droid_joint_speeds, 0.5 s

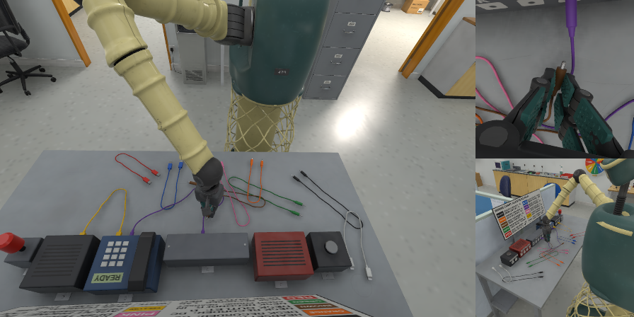R joints 122 34 22 112 -75 -38 75, 665 -277 876, -1 0 -100, -36 -93 0, 11. Torso joints 731. Base. Camera 1024 -234 1593, -64 7 -77, 3 100 6

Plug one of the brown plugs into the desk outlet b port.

[-0.13, -0.02, 0.15, -0.17, 0.05, -0.10, -0.64, 1.00, -0.001, 0.000, 0.000, 0.000]
